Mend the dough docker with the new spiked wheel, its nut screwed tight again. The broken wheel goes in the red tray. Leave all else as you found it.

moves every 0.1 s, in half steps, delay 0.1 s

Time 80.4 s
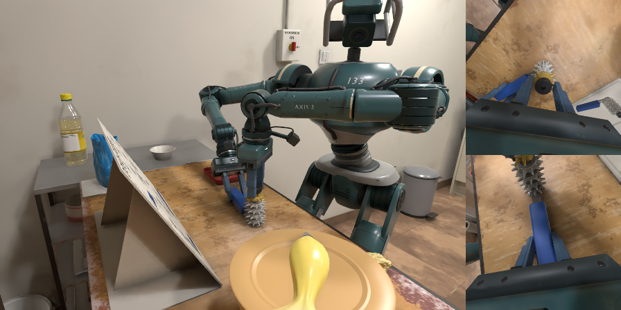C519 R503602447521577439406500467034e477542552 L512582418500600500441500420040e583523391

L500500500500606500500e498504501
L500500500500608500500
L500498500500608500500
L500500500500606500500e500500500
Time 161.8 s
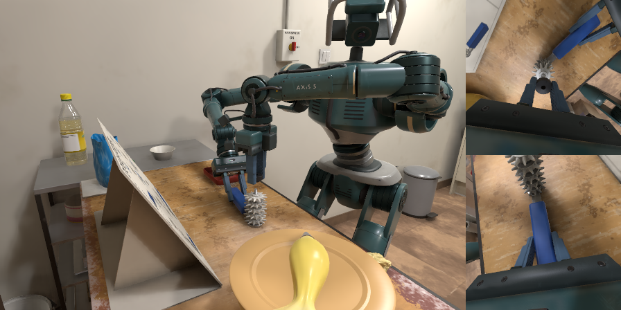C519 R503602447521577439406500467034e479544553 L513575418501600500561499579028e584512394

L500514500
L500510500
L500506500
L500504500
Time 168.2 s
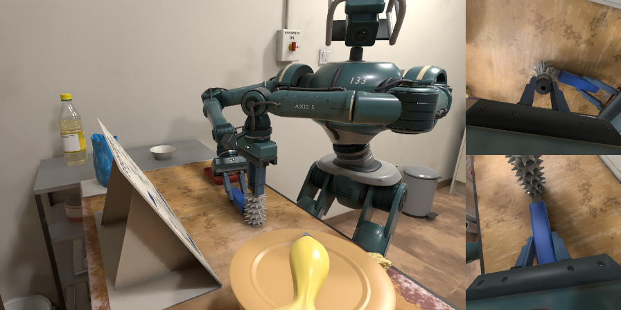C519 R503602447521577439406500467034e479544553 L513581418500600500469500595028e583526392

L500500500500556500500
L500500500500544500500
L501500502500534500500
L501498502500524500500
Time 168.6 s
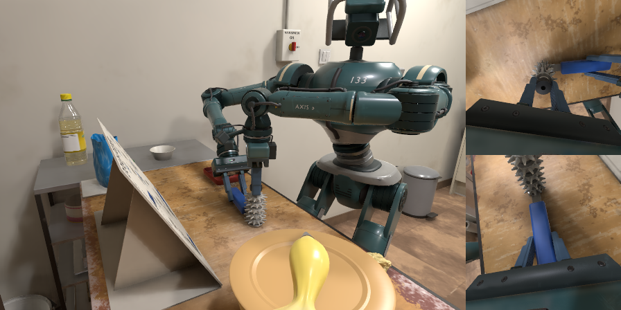C519 R503602447521577439406500467034e479544553 L513581418500600500506500600028e583526392

L501500502500518500500
L498500501
hold
hold
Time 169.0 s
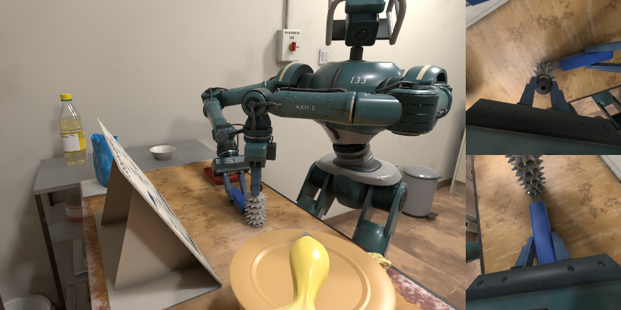C519 R503602447521577439406500467034e479544553 L513581418500600500517500599028e583526392

hold
L501500502500500500515
L501500502500500500512
hold
hold
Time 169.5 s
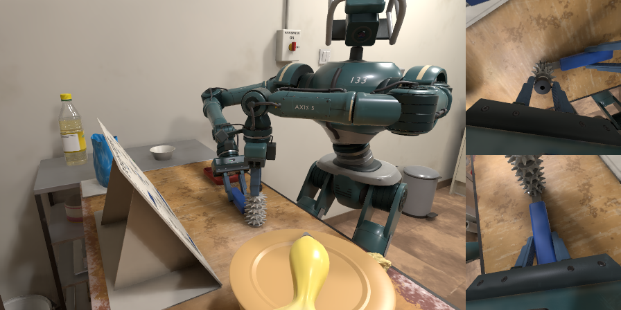C519 R503602447521577439406500467034e479544553 L513581418500600500517500599040e583526392

L499500498500496500500
L499500498500490500500
L500500500500480500500
L500500500500470500500
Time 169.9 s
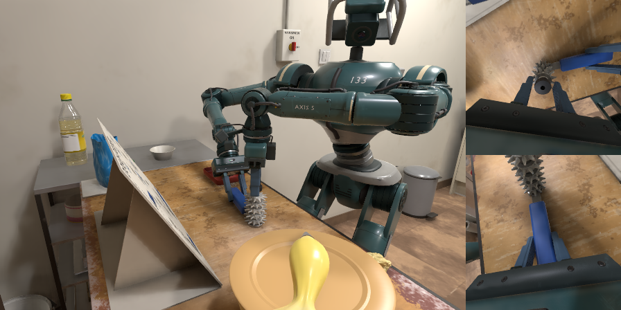C519 R503602447521577439406500467034e479544553 L513581418500600500512500599040e583526392

L500500500500456500500e498492501
L500500500500442500500
L500500500500428500500
L502502499500414500500
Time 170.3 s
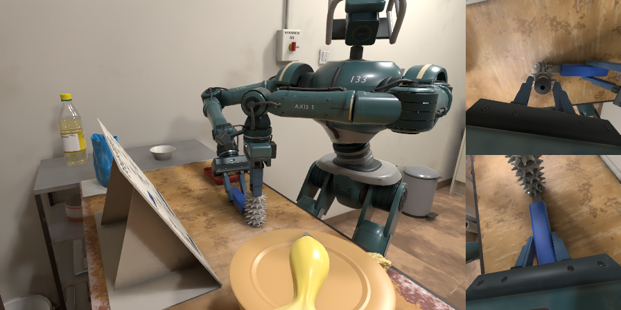C519 R503602447521577439406500467034e479543553 L513581418500600500477500597040e583525392

L502500499500404500500e498494501
L500500500500396500500
L500500500500394500500
L500500500500392500500e497494502
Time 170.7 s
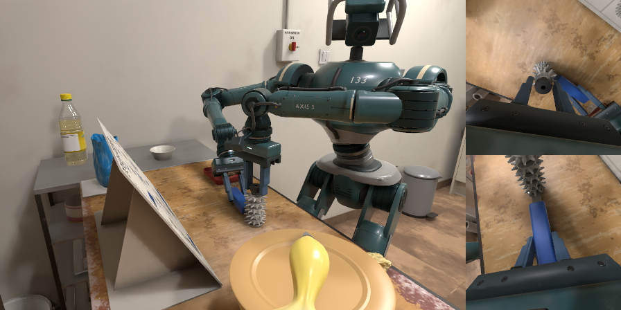C519 R503602447521577439406500467034e479544553 L513581418500600500420500560040e583525392

L500500500500394500500
L500500500500394500500
L500500500500394500500e498496501
L500500500500394500500
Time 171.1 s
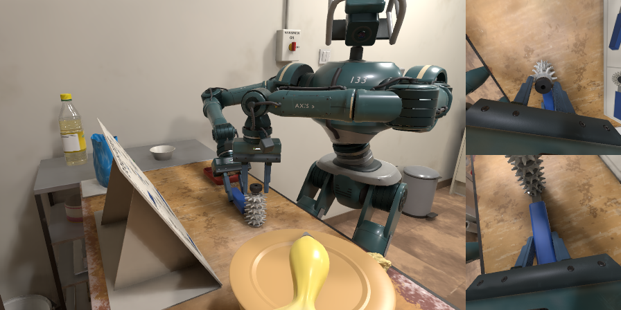C519 R503602447521577439406500467034e479544553 L513581418500600500400500497040e583524392

L500500500500394500500
L500500500500392500500e501492502
L499500498500394500500
L500498500500394500500
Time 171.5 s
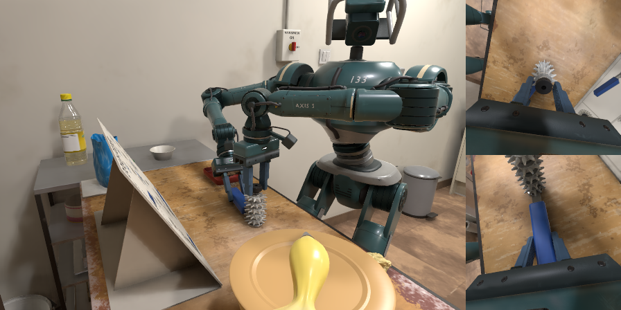C519 R503602447521577439406500467034e479544553 L513581418500600500437500422040e583523392

L500498500502394499500e500492500
L500500500500394500500
L500500500500394500500
L501502502500394500500e501494502
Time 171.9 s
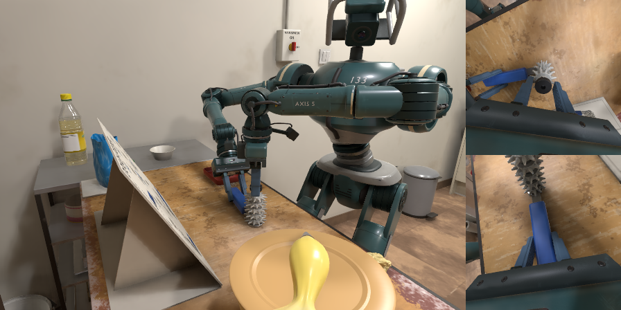C519 R503602447521577439406500467034e479544553 L513581418500600500509500400040e583522392

L500500500500394500500
L498498501500394500500
L498498501500394500500e501490502
L500500500500394500500
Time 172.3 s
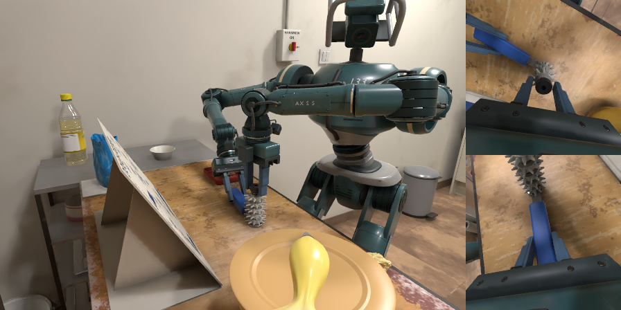C519 R503602447521577439406500467034e479544553 L513581418500600500575500434040e583520393

L500500500500396500500
L500500500500394500500e503490501
L500500500500394500500
L500500500500398500500
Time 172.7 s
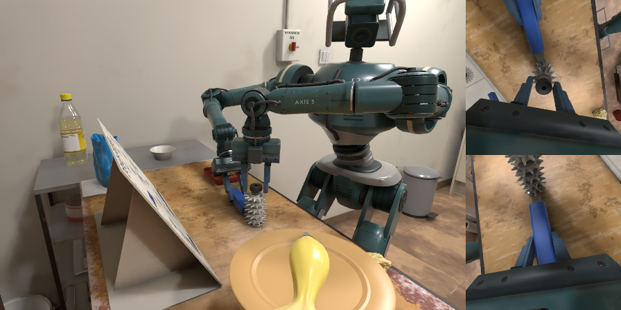C519 R503602447521577439406500467034e479544553 L513581418500600500600500504040e583518393

L502500499500406500500e503490501
L502500499498420501500
L500500500498434501500
L500502500500448500500
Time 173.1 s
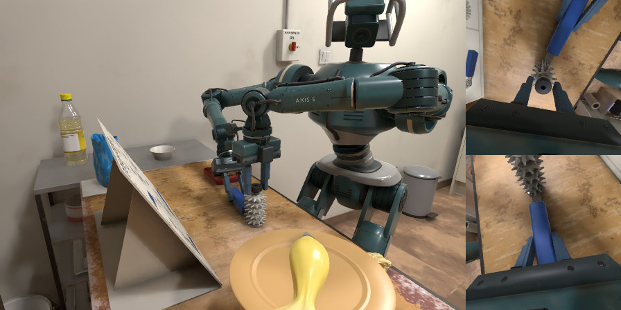C519 R503602447521577439406500467034e479544553 L513581418500600500578500562040e583516394

L500500500500460500500
L500500500500474500500
L500500500500486500500
hold
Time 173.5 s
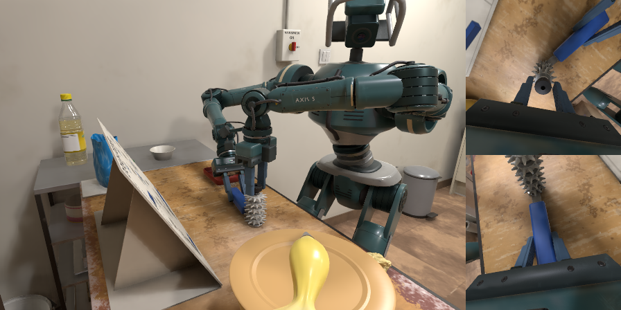C519 R503602447521577439406500467034e479544553 L513581418500600500560500580040e583516394

L500500500500498500500
hold
hold
L500500500500500500460
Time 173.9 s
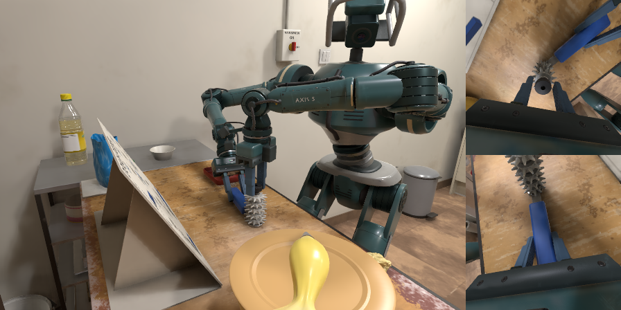C519 R503602447521577439406500467034e479544553 L513581418500600500558500581040e583516394

hold
hold
hold
hold
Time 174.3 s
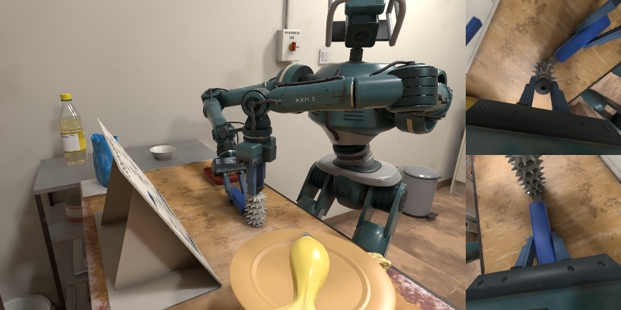C519 R503602447521577439406500467034e479544553 L513581418500600500558500581028e583516394

hold
L500500500500504500500
L500500500500510500500
L501500502500520500500
L501500502500532500500e502496499
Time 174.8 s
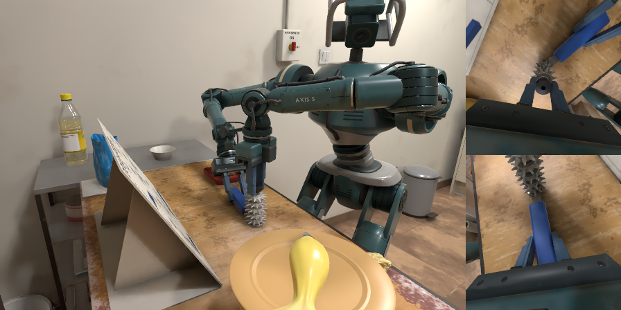C519 R503602447521577439406500467034e479544553 L513581418500600500564500577028e583517394

L501500502500546500500
L501500502500558500500
L500500500502572499500
L500500500502586499500
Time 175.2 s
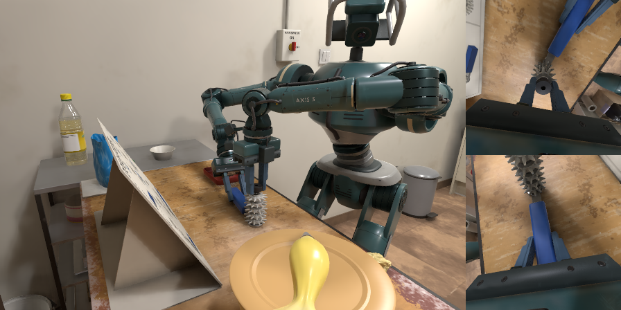C519 R503602447521577439406500467034e479544553 L513581418500600500586500552028e583517393

L499500498500596500500e502504499
L500500500500602500500
L500500500500606500500
L498500501500606500500
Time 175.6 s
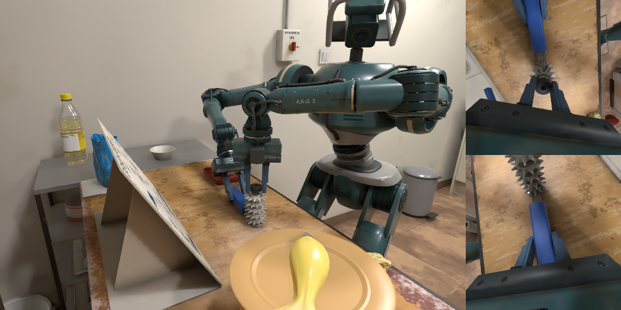C519 R503602447521577439406500467034e479544553 L513581418500600500597500475028e584519393

L500500500500606500500e497504499
L500500500500608500500
L500500500500606500500
L500500500500606500500
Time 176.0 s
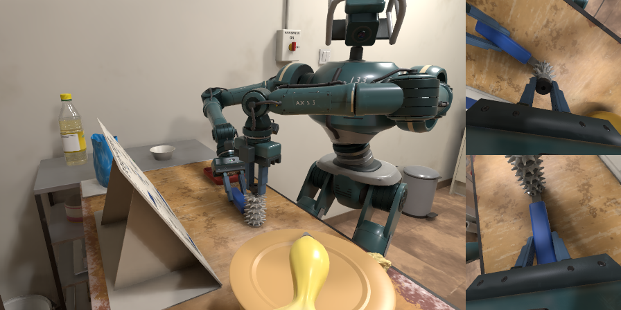C519 R503602447521577439406500467034e479544553 L513581418500600500561500421028e584520392

L500500500500606500500e498504501
L500500500500608500500
L498500501500608500500
L498500501500606500500e498504501
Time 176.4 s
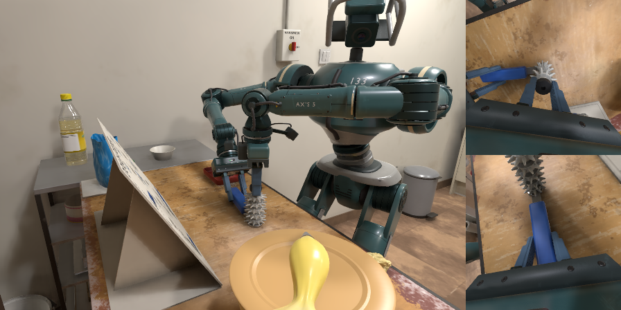C519 R503602447521577439405500467034e479544553 L513581418500600500479500402028e584523392

L499500503500606500500
L501500502500608500500
L501500502500606500500e500504500
L501500502500606500500
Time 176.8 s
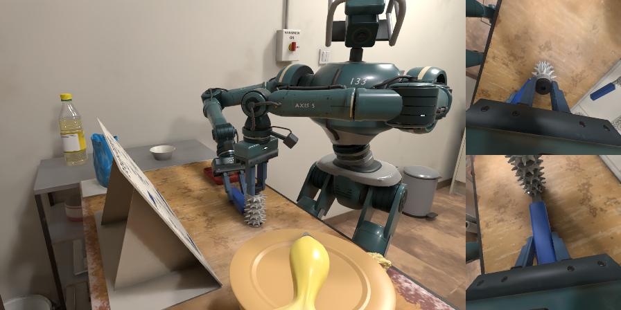C519 R503602448521577439406500467034e479544553 L513581418500600500418500443028e584523392

L498500501500608500500
L498500501500606500500e498502501
L498500501500608500500
L499500503500608500500
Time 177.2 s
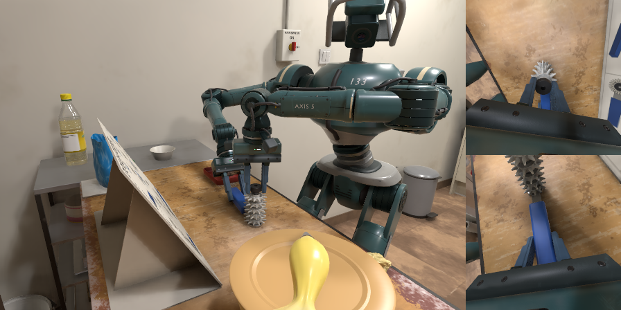C519 R503602447521577439406500467034e479544553 L513581418500600500401500516028e583524392

L499502503500606500500e500504500
L499502503500606500500
L499502503500606500500
L500500500500602500500e503502498
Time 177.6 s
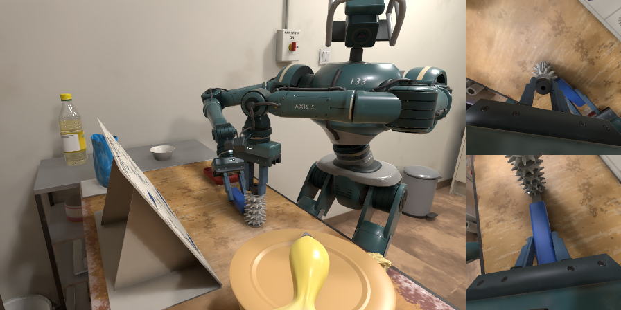C519 R503602448521577439406500467034e479544553 L513581418500600500439500579028e583525392

L500502500502594499500
L500502500500580500500
L500502500500568500500
L500500500500554500500
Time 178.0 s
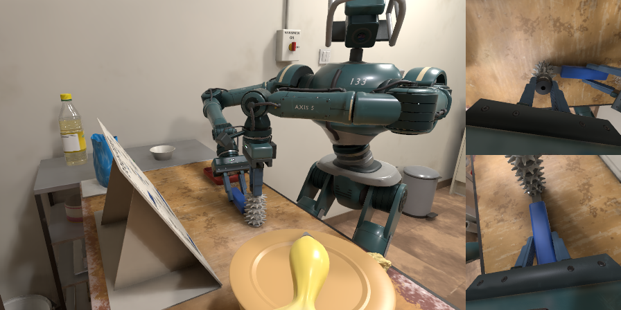C519 R503602447521577439406500467034e479544553 L513581418500600500495500600028e583526392

L500500500500540500500
L500500500500526500500e500494500
L500500500500514500500
L500500500500506500500
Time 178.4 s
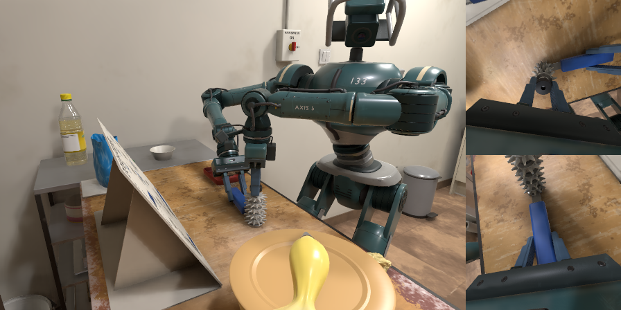C519 R503602447521577439406500467034e479544553 L513581418500600500515500599028e583526392

hold
hold
L501500502500500500514
L501500502500500500512
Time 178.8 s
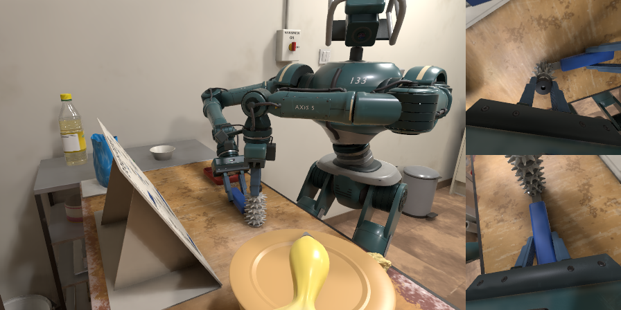C519 R503602447521577439406500467034e479544553 L513581418500600500517500599033e583526392

L500500500
hold
L500500500500496500500
L500500500500490500500
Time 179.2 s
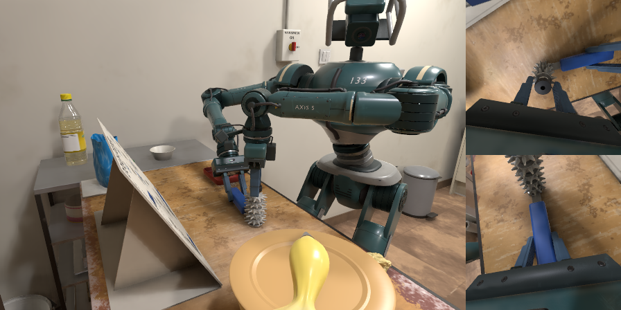C519 R503602447521577439406500467034e479544553 L513581418500600500517500599040e583526392

L500500500500480500500
L500500500500470500500
L500500500500456500500
L500500500500442500500
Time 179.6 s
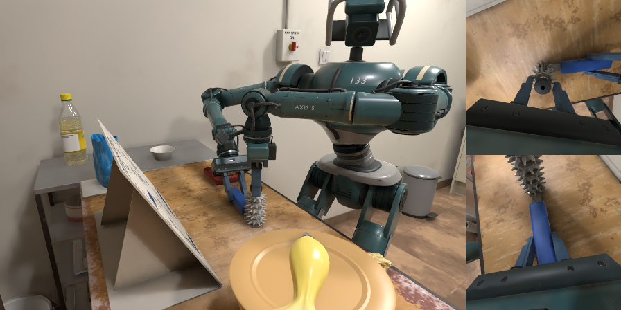C519 R503602447521577439406500467034e479544553 L513581418500600500495500600040e583526392

L500500500500426500500e498494501
L500500500500414500500
L500500500500404500500
L500500500500398500500e498496501
